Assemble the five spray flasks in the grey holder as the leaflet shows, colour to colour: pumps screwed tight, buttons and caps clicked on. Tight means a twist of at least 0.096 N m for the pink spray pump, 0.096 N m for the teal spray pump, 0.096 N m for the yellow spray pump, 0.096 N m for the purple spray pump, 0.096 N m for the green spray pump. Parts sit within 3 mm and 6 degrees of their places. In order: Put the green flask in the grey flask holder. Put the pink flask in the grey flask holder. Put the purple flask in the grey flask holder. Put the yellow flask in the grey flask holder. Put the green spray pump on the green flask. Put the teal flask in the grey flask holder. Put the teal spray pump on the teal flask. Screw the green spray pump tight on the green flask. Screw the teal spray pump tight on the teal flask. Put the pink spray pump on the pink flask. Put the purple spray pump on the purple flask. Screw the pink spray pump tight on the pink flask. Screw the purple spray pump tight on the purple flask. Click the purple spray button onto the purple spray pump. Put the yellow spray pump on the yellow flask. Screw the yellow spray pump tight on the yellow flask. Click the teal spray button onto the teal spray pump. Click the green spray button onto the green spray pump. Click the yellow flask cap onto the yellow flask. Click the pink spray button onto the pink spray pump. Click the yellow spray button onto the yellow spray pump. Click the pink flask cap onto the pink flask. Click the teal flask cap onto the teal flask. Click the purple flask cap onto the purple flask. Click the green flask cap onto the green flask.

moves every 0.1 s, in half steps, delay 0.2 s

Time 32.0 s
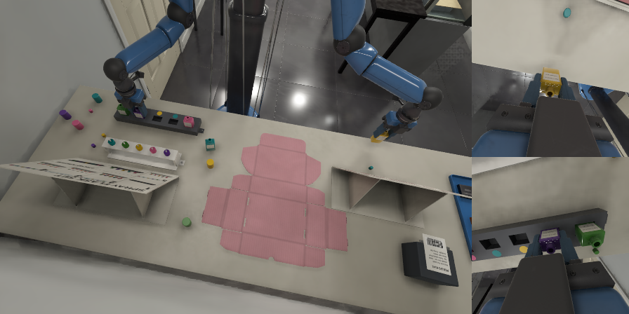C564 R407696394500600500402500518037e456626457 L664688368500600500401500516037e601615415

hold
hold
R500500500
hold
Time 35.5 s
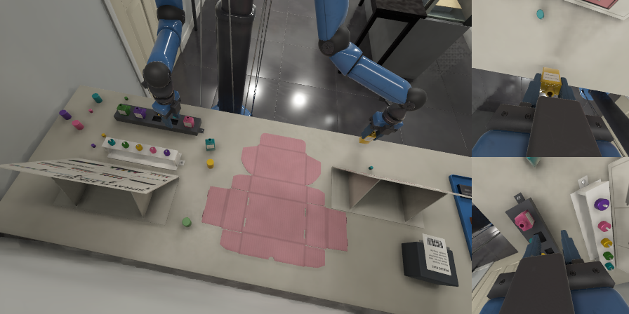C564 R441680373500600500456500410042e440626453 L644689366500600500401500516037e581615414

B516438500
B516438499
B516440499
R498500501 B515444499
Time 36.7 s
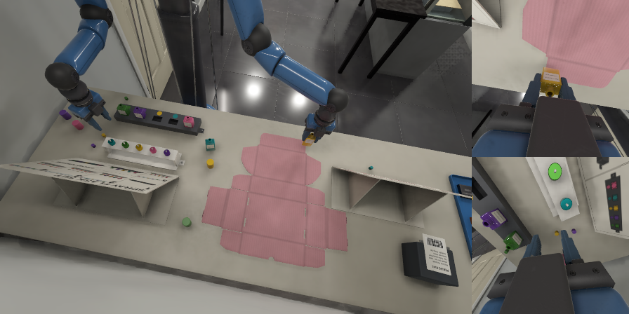C564 R383680369501600500456500410042e383626449 L586688362501600500401501517037e524615410

hold
hold
R503500492500490500500 L484478502
R518500485500478500500 L468464506
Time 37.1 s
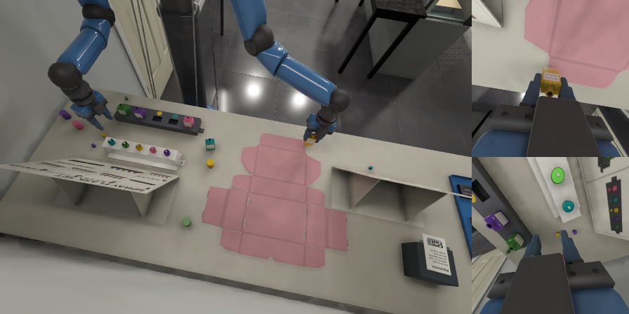C564 R384680369500600500456500410042e384626449 L587688362500600500401500517037e524615410

R532500473500466500500 L434466512
R546500463500452500500 L401474516
R553498454500440500500 L379482521
R555498449500434500500 L371488522
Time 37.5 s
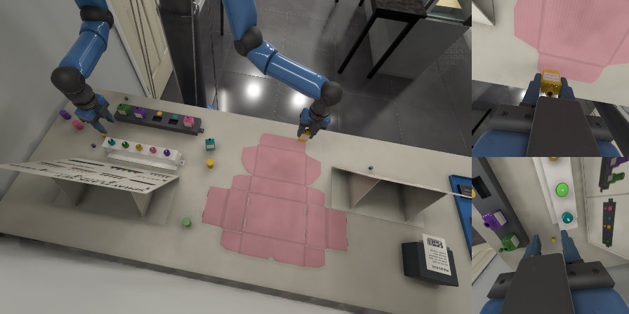C564 R390680364500600500480500402042e385625443 L573681364501600500401501517037e512621417

R550500453499442498500 L367490523
R541500463499454498500 L369490522
R529498476500466500500 L369492522
R518498485500480500500 L370492524
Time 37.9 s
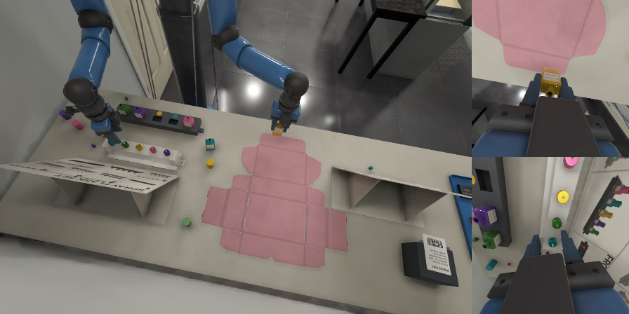C564 R401680353500600500524500403042e388623432 L545678369501600500401501517037e494626431

R509498495499492498500 L370490524501502502500
R502498499 L369490522
R498500501500500500500 L369492522
L369492522
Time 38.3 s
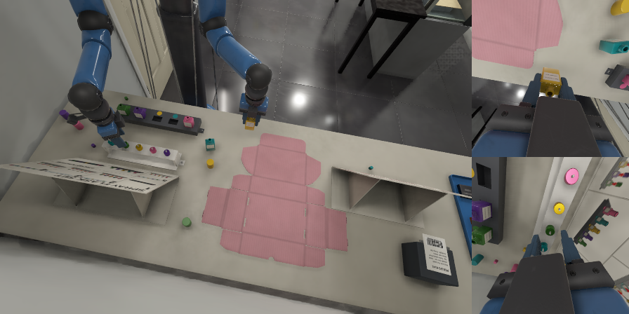C564 R404680351500600500533500406042e389622430 L521676374501600500402501517037e486626443

L369490522
L369490522
L371492522
L369492522
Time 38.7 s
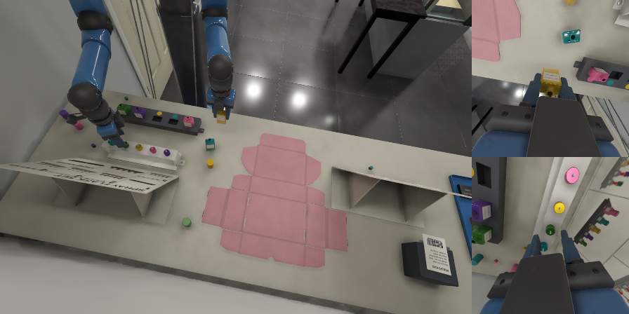C564 R403680351500600501533501406042e389622430 L489674379502600500402502517037e490624459

L369490522
L369490520
L369490520
L369492520
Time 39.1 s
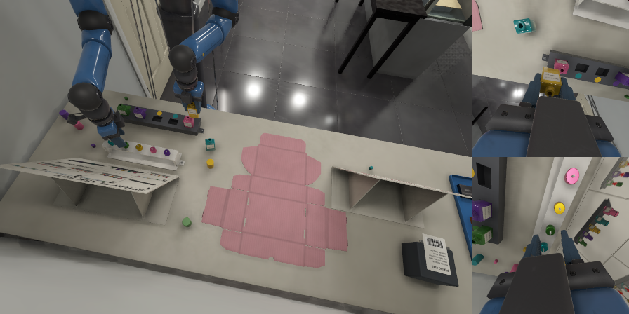C564 R404680351500600501533501406042e389622430 L461672384502600500402502517037e499624453

L371504522501502502500
L379520521
L408548516
L438570511
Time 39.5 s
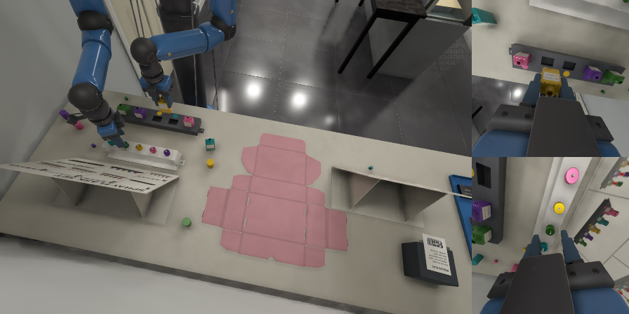C564 R403680351500600501533501405042e389622430 L436672388502600500402502518037e496626443

L468566506
L490548502
L498526501
hold
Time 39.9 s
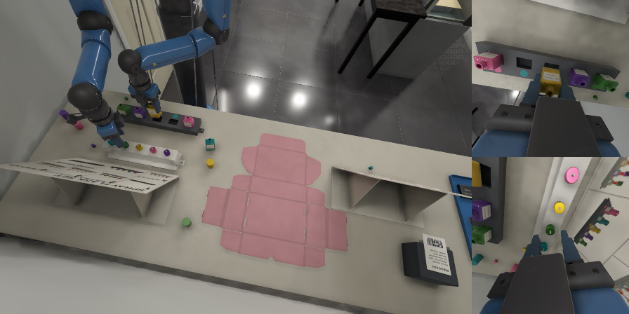C564 R403680351500600501533500405042e389622430 L425686391501600500402501518037e490626437

hold
hold
hold
hold
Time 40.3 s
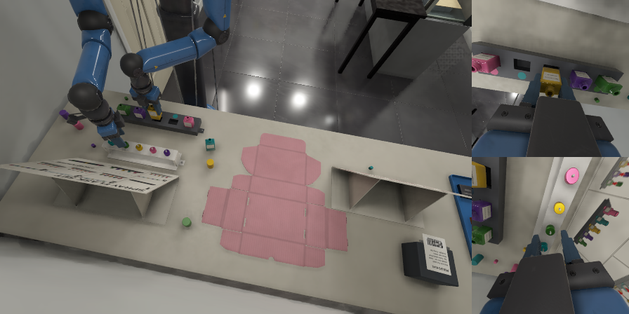C564 R403680351500600501533500405042e389622430 L425687391501600500402501518037e490626437

hold
R503498501
hold
hold
L500500500
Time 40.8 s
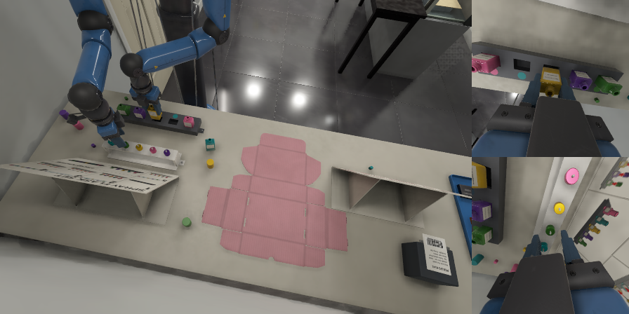C564 R404680352500600501533500405042e389622430 L425687391501600500402501518037e490626437

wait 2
L500502500
L500506500
L501510502
L501512502
L500514500
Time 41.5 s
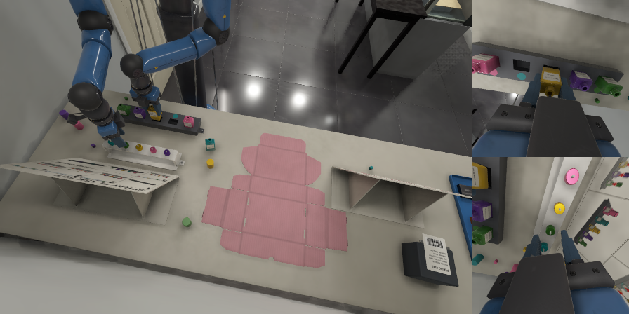C564 R404680352500600501533500405042e389622430 L425688391501600500402501518037e490626437

L498512501
L500506500
L500502500
hold
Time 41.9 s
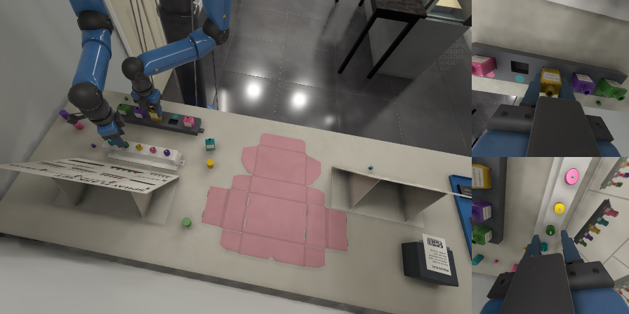C564 R404680352500600501533500405042e389622430 L425691391501600500402501518037e489626437

hold
L500508500
L500518500
L500520500
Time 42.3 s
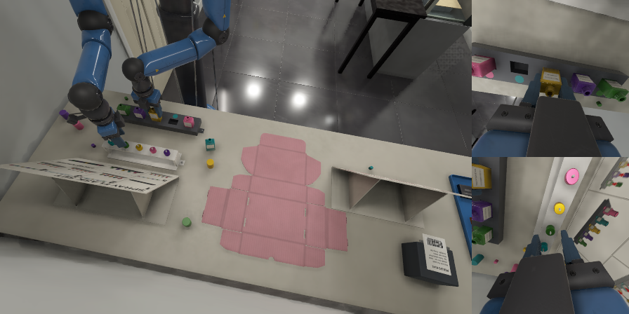C564 R404680352500600501533500405042e389622430 L425692391501600500402501518037e489626437

L501516502
L500508500
L500502500500500500515
hold
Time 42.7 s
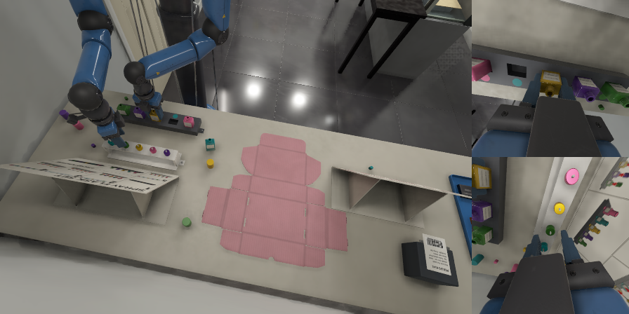C564 R404680351500600501533500405042e389622430 L425696391501600500402501518037e489626437

hold
hold
hold
L501500502
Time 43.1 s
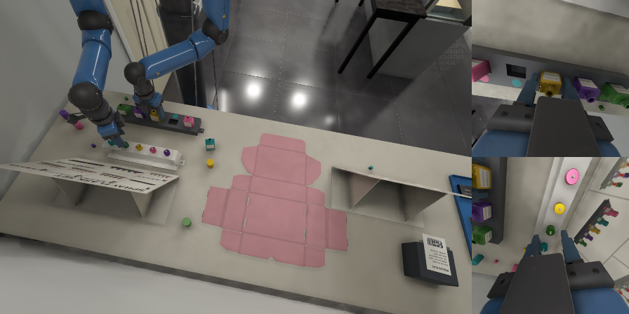C564 R404680352500600501533500405042e389622430 L425696391501600500402501518052e489626436

hold
hold
hold
R498514501 L500480500
R497528499 L502458499
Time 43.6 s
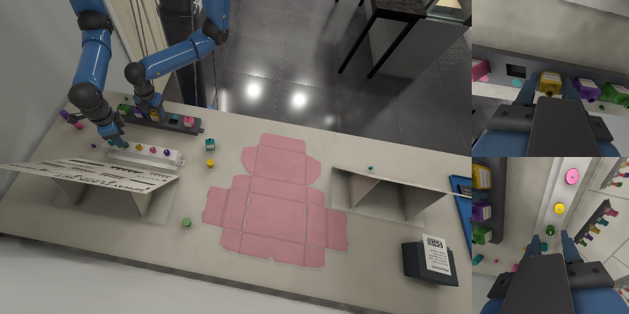C564 R404680352500600501533500405042e389622430 L425696391501600500402501518052e489626437

R498536501 L512434493500498500500
R500536500 L527420486500494500504
R500530500 L552434474500490500500
R500522500 L577460462500488500500
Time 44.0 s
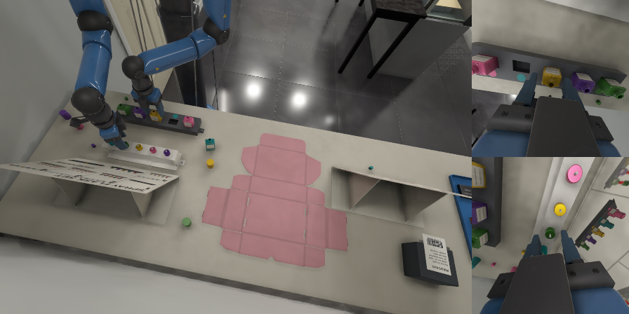C564 R403686351500600501533501405042e389622429 L427685390500600500401500517052e491626438

L595488451500484500500
R500502500500500500470 L605508445499482498500
L607518444499482498500
R500500500 L608520446499482498500
